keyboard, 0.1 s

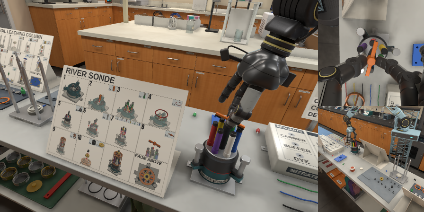R 208 261 402, -24 97 1, 33 7 94, 13, tips 0 -19 175, 30 101 174, 0 18 177, -30 102 174. Base. Camera 480, 3 51 86, 100 -6 0

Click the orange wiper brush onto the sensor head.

> a1 q1 l1 x13
